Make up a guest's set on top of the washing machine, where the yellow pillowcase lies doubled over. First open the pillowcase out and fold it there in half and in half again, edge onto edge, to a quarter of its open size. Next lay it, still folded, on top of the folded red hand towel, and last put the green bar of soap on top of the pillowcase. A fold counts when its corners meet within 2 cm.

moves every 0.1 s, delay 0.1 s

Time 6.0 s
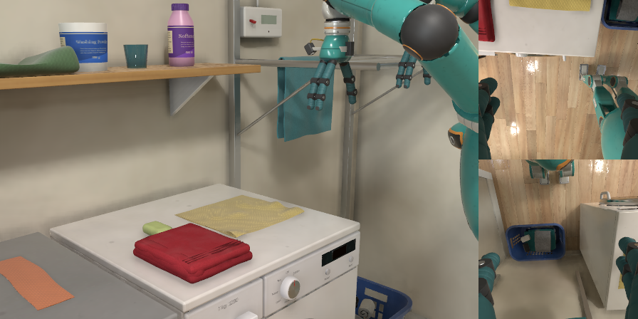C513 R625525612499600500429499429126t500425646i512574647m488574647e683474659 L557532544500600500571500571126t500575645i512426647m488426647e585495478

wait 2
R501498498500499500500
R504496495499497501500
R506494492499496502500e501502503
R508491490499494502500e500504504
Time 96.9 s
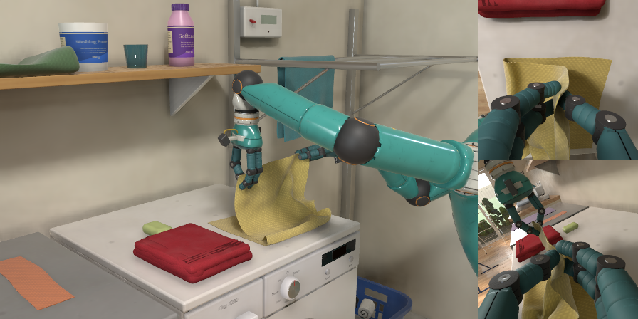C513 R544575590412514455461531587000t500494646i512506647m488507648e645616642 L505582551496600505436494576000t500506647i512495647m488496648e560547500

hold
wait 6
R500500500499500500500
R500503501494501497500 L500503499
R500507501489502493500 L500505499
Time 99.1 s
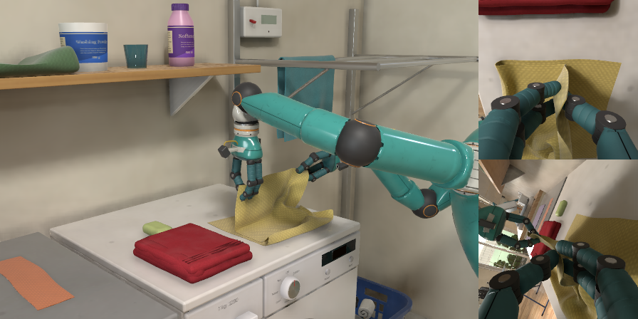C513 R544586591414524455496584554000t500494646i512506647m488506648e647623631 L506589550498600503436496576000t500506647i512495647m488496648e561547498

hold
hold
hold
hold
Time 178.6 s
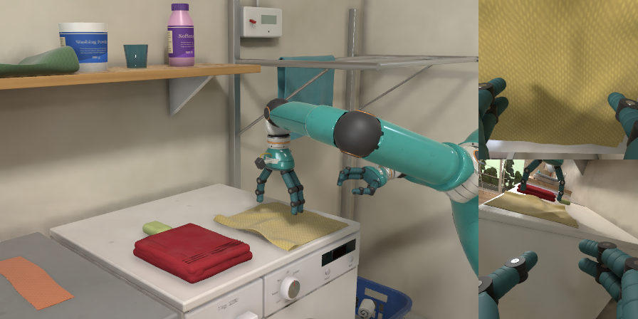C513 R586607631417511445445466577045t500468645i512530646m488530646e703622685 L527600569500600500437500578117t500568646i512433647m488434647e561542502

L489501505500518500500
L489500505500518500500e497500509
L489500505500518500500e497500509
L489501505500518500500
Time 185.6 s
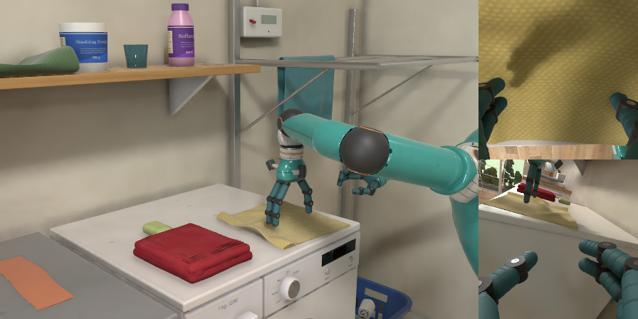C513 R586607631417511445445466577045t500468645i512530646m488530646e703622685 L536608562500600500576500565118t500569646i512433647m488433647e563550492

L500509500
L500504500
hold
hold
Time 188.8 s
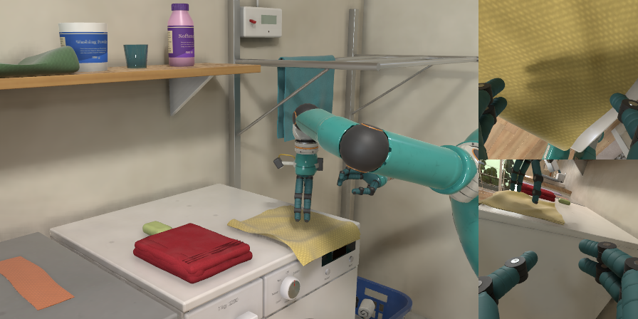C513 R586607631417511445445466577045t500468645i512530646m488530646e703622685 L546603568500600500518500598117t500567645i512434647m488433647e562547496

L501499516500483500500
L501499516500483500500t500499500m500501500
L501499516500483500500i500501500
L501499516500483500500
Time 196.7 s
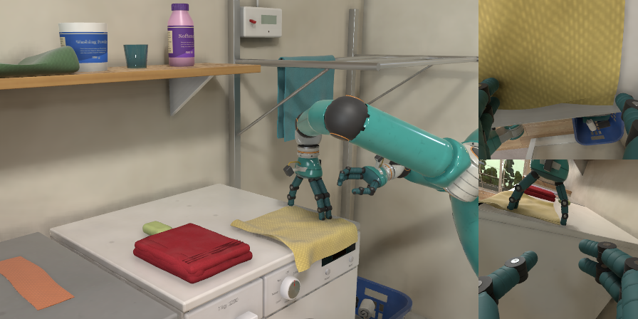C513 R586607631417511445445466577045t500468645i512530646m488530646e703622685 L550612589501600499446502584125t500571645i512429647m488429646e559538516

Lt500497500m500504500
Lm500504500
hold
L500500500t500497500i500504500m500505500
L500493500t500494502i500505502m500506502
L499486499t500489503i500509502m500509503
L497483495t500501500i500500499m500499500
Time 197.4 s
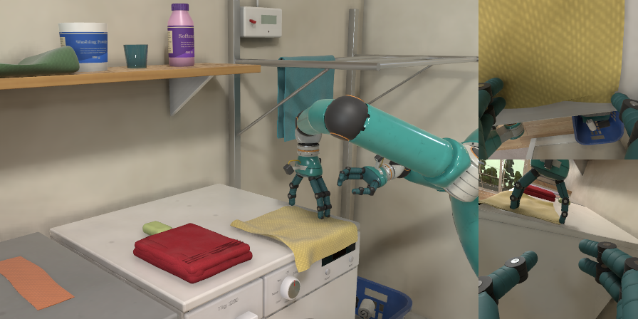C513 R586607631417511445445466577045t500468645i512530646m488530646e703622685 L550609588501600499446501584113t500565647i512434648m488435648e559537516

L494486489500498500500i500498499m500497499
L488492479501496500500
L482498470501495500500t500502499
L480499466500494500500
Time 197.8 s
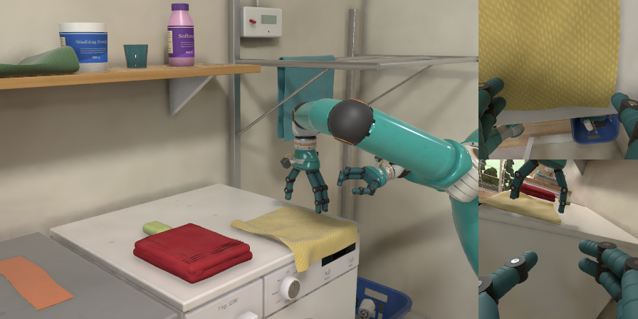C513 R586607631417511445445466577045t500468645i512530646m488530646e703622685 L545605580501600500442500582120t500569646i512433647m488432647e560540506

L480499467500493501500
L481500467500494501500
L482500469500495500500
L488500480500496500500
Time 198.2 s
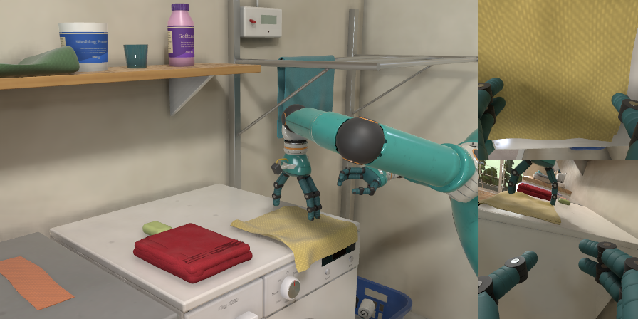C513 R586607631417511445445466577045t500468645i512530646m488530646e703622685 L537604566500600501435499576120t500569645i512432647m488432647e562548495

hold
hold
hold
L500509500
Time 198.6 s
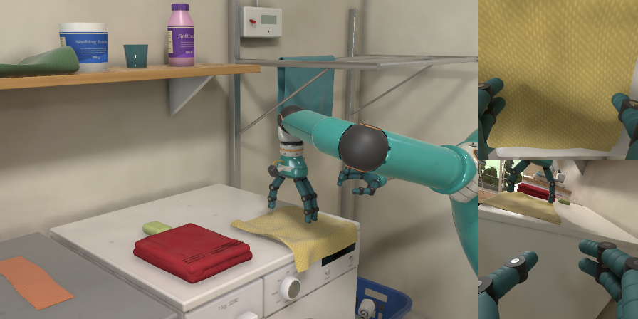C513 R586607631417511445445466577045t500468645i512530646m488530646e703622685 L536604564500600501434499575120t500569645i512432647m488432647e563549493

L500518500
L500518500
L500513500
L500507500
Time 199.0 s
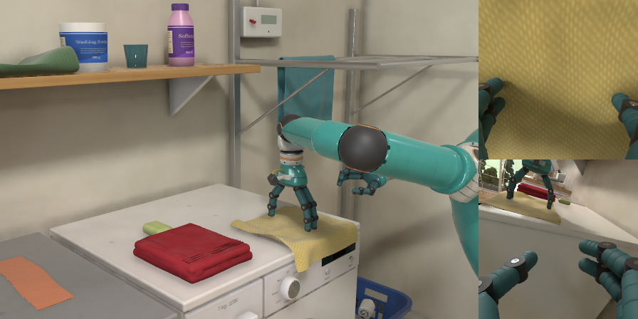C513 R586607631417511445445466577045t500468645i512530646m488530646e703622685 L536611564500600501434499575120t500569645i512432647m488432647e562549493

L500503500
L497503503500499500500
L493502505
L491502507500498500500
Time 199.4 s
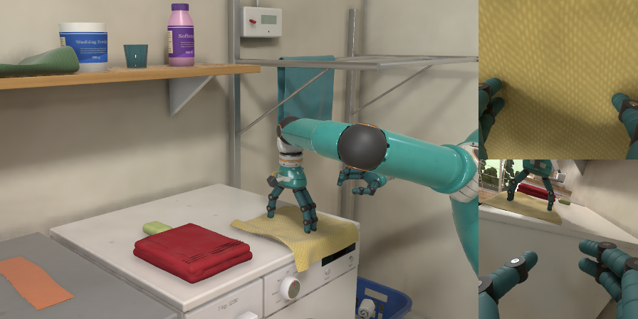C513 R586607631417511445445466577045t500468645i512530646m488530646e703622685 L535611565500600501433499575121t500569645i512431646m488431646e562548495

L492502506i500501500
L495502503500499500500m500501500
Lm500502500
Li500502500
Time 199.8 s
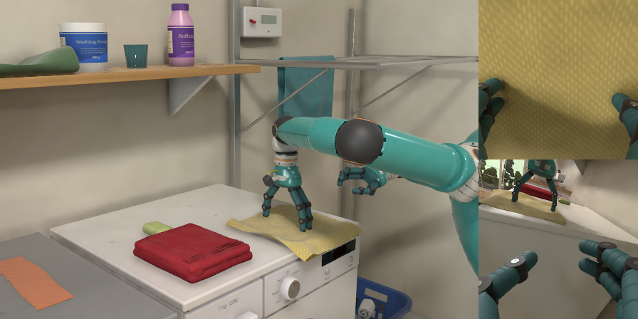C513 R586607631417511445445466577045t500468645i512530646m488530646e703622685 L533611567500600501432499574120t500569645i512432646m488432646e561547497

Lm500502501
Li500502501
hold
L499502500
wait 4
R504502489506499505500t500499500i500501500m500501500 L500491499
R509503477512498509500t500498500i500502500m500502500 L502481497t500495500i500505500m500505500
R511503472515498511500 L503477494502500501500t500488500i500512500m500512500
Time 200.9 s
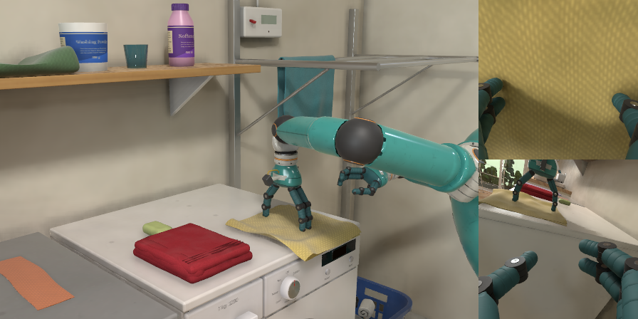C513 R588608628417510445446459574046t500468645i512531646m488531646e703624684 L533609567500600501432499574119t500569645i512433647m488433647e562547496

R511503473515498511500t500498500i500502500m500502500 L504480490503500503500t500489500i500511500m500511500
R510504473515498511500 L504486483507499507500t500492500i500511500m500511500e510521471
R510504473515497511500t500498500i500502500m500502500 L505490478511499510500t500495500i500511500m500511500
R510503473515497510500 L506493473513499511500t500495500i500511500m500511500
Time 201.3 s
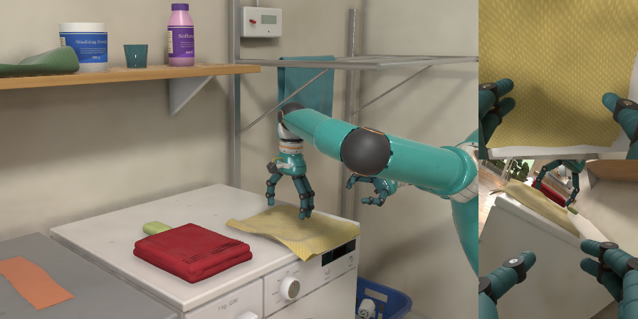C513 R592609616417508445453435560049t500466645i512533646m488533646e704629679 L534601561492599509432488573093t500557646i512447647m488447647e566556484

R510503473515498510500t500498500i500502500m500502500 L506494473513499512500t500494500i500511500m500511500
R508503474515498511500 L506495474512499512500t500492500i500512500m500511500
R506504474515497511500m500502500 L505495474513500512500t500491500i500505500m500505500
R504503474514498510500t500499500 L505496473513500511500t500491500i500505500m500505500
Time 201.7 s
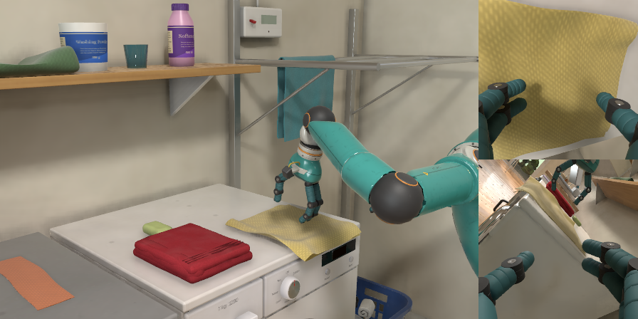C513 R596611604418507443464417542053t500464645i512534646m488534646e703634674 L537598550474592528436462567072t500549646i512460647m488460647e579576468

R501503474513498509500 L506497473513499511500t500491500i500504500m500504500
R498503474511498507500 L507498474513499512500t500501500i500501500m500501500
R496504475509499506500 L507500474513499512500t500497499i500506499m500507499
R494504475508500506500 L507503475513499512500t500496500i500501500m500502500
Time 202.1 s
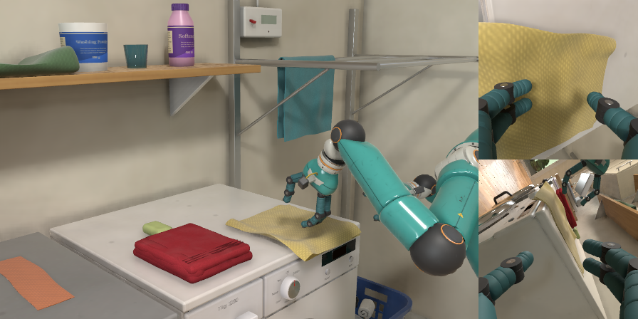C513 R597612593419507442474407525054t500464645i512534646m488535646e698639667 L539596539457579545445438556062t500542646i512463647m488463647e598597461

R491503475509499506500 L508506476513500512500t500495500i500503500m500503500
R490504475509499506500 L508508476512500512500t500490499i500506499m500506499
R490503475509499506500 L508510477512500511500t500498500i500499500m500499500
R490503475509499506500 L510513477513500512500
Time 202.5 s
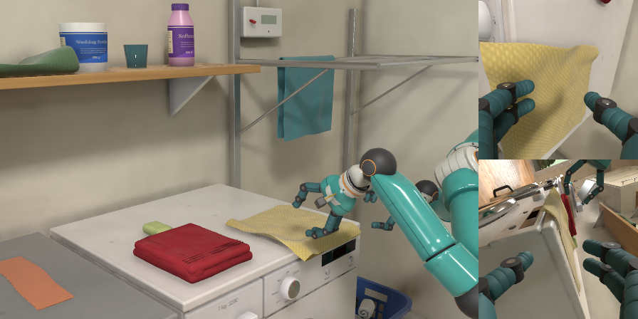C513 R593614582419507442483402512054t500464645i512535646m488535646e691642658 L542597529444560557458420543048t500534645i512469646m488469646e620618465

R489503475508499506500 L510515478513500512500
R489504475508500505500 L510516479513500512500t500502500
R490503477508500505500 L509517479513501512500m500499500
R494502486505500503500 L508517481513501512500
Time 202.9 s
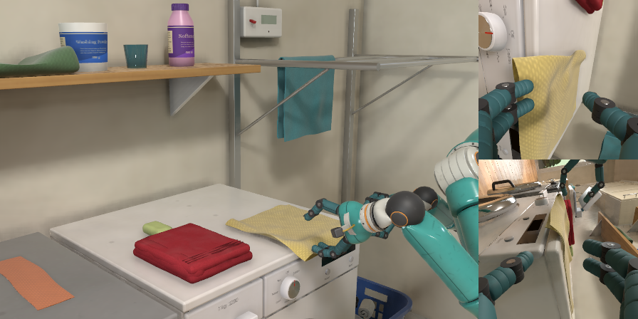C513 R589615571418507443492400500054t500464645i512535646m488535646e684644650 L546603520435536567474407526054t500536645i512465647m488465647e640635481

R498501496502500501500 L506518485513500512500
L503519492510500509500
L500519497506500506500
L497520502504500504500
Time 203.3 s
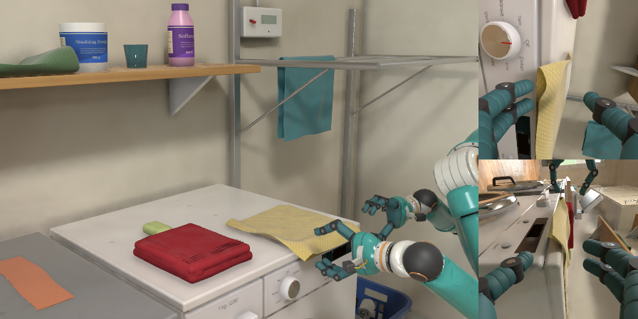C513 R588616569418507443494400496054t500464645i512535646m488535646e683644649 L548610514431514571489401510055t500537645i512465647m488465647e647643495

L496519505504500504500
R500500500 L497512503
hold
hold
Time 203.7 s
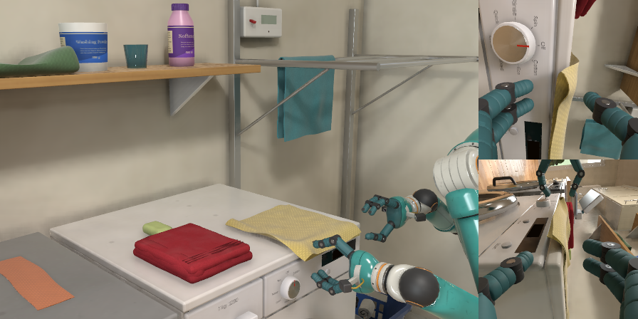C513 R588616569418507443494400496054t500464645i512535646m488535646e683644649 L546616515430508571494400505055t500537645i512465647m488465647e648646501

hold
R494500496 L497500503
R488501493 L494500505
R485501491 L492500505
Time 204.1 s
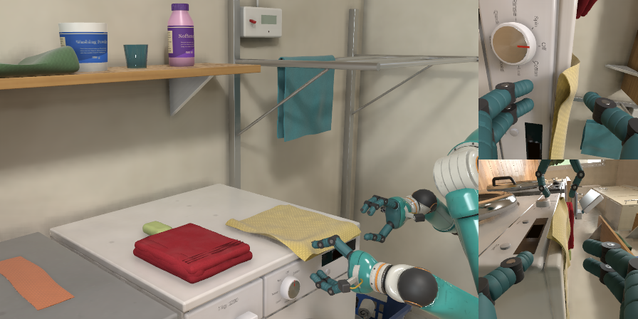C513 R585616567418507443494400496054t500464645i512535646m488535646e681643648 L545616516430508571494400506055t500537645i512465647m488465647e647646501

R486501491 L492500505
R487500490 L493500505
R488500490 L494500506
R489500489 L494500506e493503504
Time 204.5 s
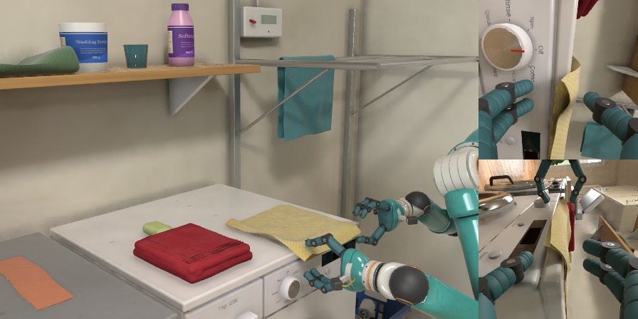C513 R579616563418507443494400496054t500464645i512535646m488535646e676642643 L542616518430508571494400506055t500537645i512465647m488465647e644646501

R489500489 L495500505
R489500490 L495500505
R490500490 L495500505
R494500494
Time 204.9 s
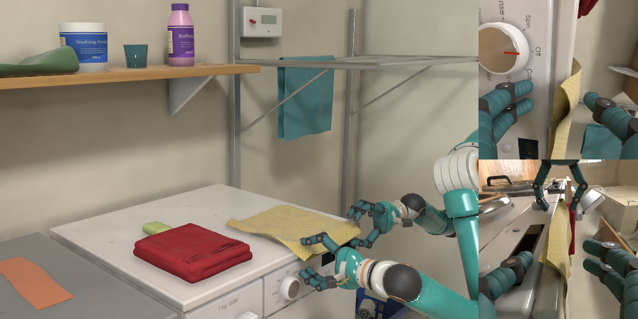C513 R575616558418507443494400496054t500464645i512535646m488535646e672642639 L540616520430508571494400506055t500537645i512465647m488465647e642647502

L499500501
hold
hold
R501498500t500505500i500496500m500495500 Lt500495500i500505500m500505500
R502497500 L501499500
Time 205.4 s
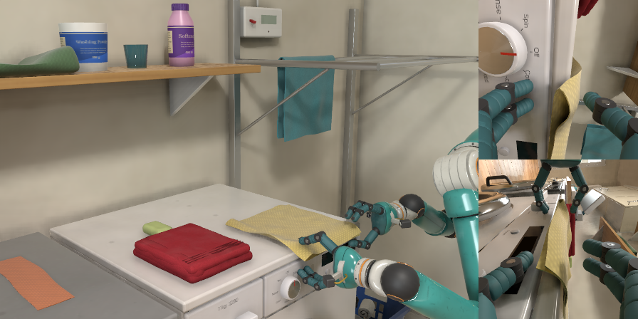C513 R574616558418507443494400496053t500465645i512534646m488535646e671642638 L539616521430508571494400506053t500536645i512466647m488466647e642648502

R501496500t500505500i500496500 L501497499t500495500i500505500m500505500
R500497501t500505500i500496500m500496500 L500497499t500495500i500505500m500505500
R500497500t500505500i500496500m500496500 L500497500t500495500i500505500m500505500
R501497500t500505500i500496500m500496500 L500497500t500495500i500505500m500505500
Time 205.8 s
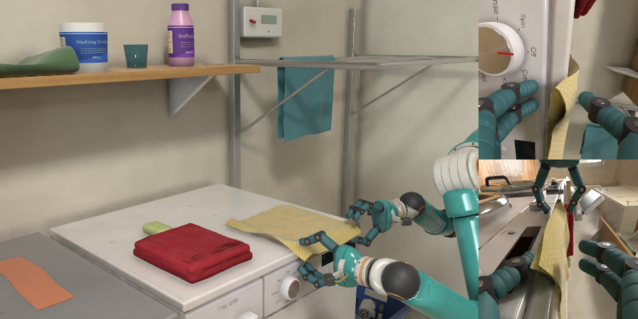C513 R575614558418507443494400496041t500471645i512529646m488529646e671641638 L540615520430508571494400506040t500529645i512472647m488472647e641647502

R501497500t500505500i500496500m500496500 L500496500t500495500i500505500m500505500
R500497500t500504500i500496500m500496500 L500496500t500495500i500505500m500505500
R500497500t500504500i500496500m500496500 L500497499t500495500i500505500m500505500
R500497500t500504500i500496500m500496500 L500497499t500495500i500505500m500505500
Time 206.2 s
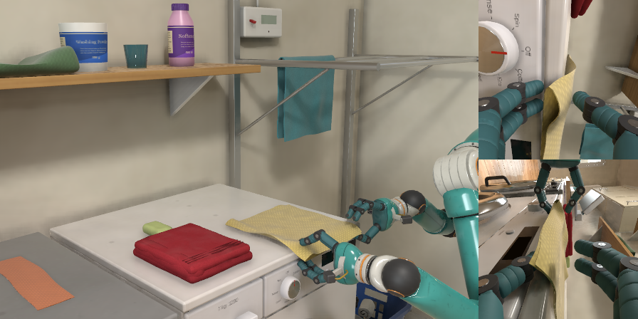C513 R575613558418507443494400496031t500477645i512524646m488524646e670641638 L540613520430508571494400506028t500523645i512478647m488478647e641647501

R500497500t500504500i500496500m500496500 L500497500t500495500i500505500m500505500
R500496500t500504500i500496500m500496500 L501496500t500495500i500505500m500505500
R500496500501501499500t500504500i500496500m500496500 L501497500t500495500i500505500m500505500
R500496500502502498500t500504500i500496500m500496500 L500497499t500495500i500505500m500505500
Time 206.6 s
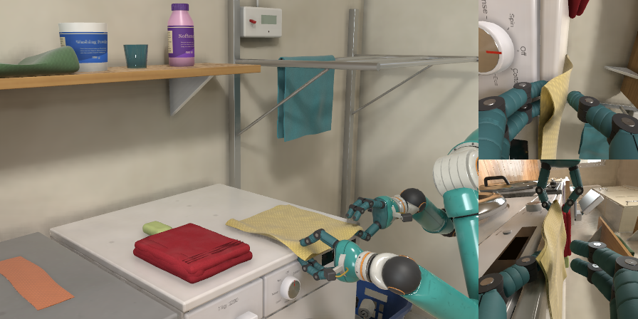C513 R575611558418508443493400496021t500481645i512520646m488520646e669641638 L540612520430508571494400506016t500517645i512484647m488484647e641647500

R500496500502502497500t500504500i500496500m500496500 L500497499t500495500i500505500m500505500
R500496500502502496500t500504500i500496500m500496500e492495499 L500497500t500495500i500505500m500505500
R499496501502502496500t500504500i500496500m500496500 L500496500t500495500i500505500m500505500
R499496501503502497500t500504500i500496500m500496500 L500496500t500495500i500505500m500505500
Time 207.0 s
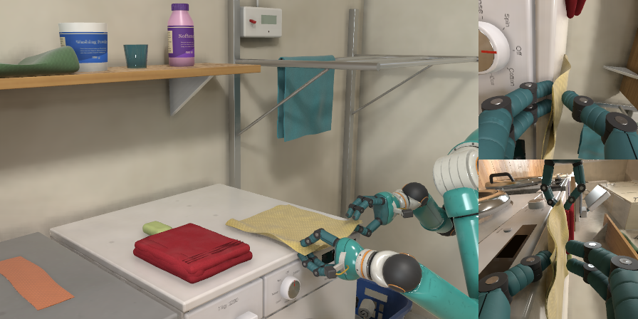C513 R575610558417514446488401493012t500486645i512515646m488515646e667639637 L540610520430508571494400506004t500511645i512489647m488489647e640646499

R498496501503502497500t500504500i500496500m500496500 L500496500t500495500i500505500m500505500
R498496501502502497500t500504500i500496500m500496500 L500497500t500495500i500505500m500506500
R499498501501502498500t500504500i500496500m500496500 L500498499t500495500i500506500m500506500
Rt500504500i500496500m500496500 Lt500494499i500507499m500507499
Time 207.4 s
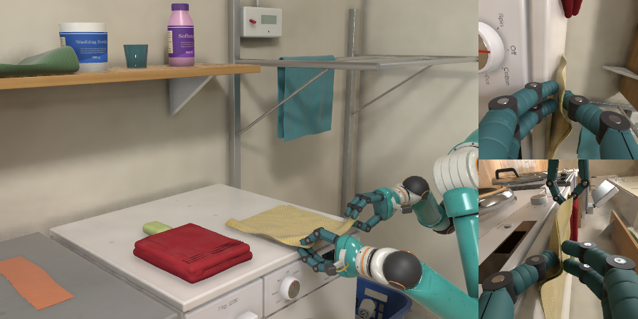C513 R574608558416519449484402490002t500491645i512510646m488511646e664638636 L540609520430508571494400506000t500508647i512493648m488493648e640646498

Rt500504500i500496500m500496500 L500500500t500495498i500504498m500505498
Rt500505500i500496500m500495500 Lt500489495i500509496m500509496
Rt500506500i500495500m500495500 Lt500484492i500513494m500513494
Rt500502499i500494499m500493499 Lt500483492i500514494m500514494
Ri500493499m500492499
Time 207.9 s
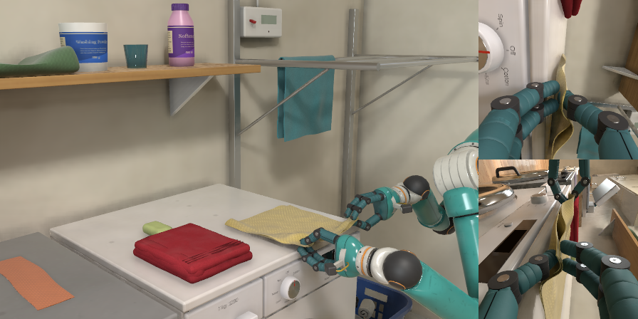C513 R574609559416519449484402490000t500492647i512509648m488509648e664638636 L540609520430508571494400506000t500508647i512494648m488494648e640646498

Ri500492498m500491498
Rt500505498i500497498m500496498
Rt500512496i500494497m500493497
Rt500516493i500490495m500490495
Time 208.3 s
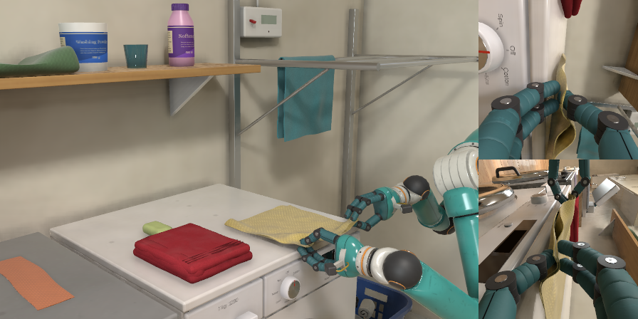C513 R574609558416519449484402490000t500491647i512507648m488507648e664638636 L540609520430508571494400506000t500508647i512494648m488494648e640646498

Rt500518491i500487494m500487493
hold
Rt500517492m500487494
hold
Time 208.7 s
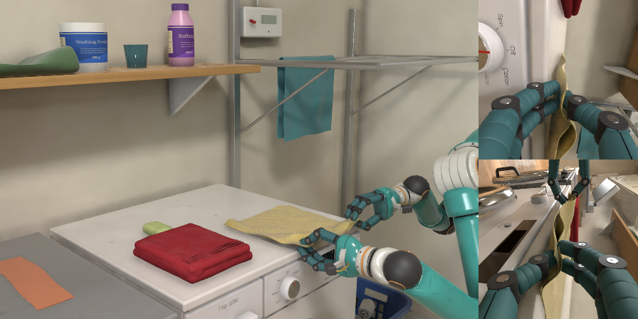C513 R574609559416519449484402490000t500492647i512507647m488507648e664638636 L540609520430508571494400506000t500508647i512494648m488494648e640646498

hold
hold
hold
hold
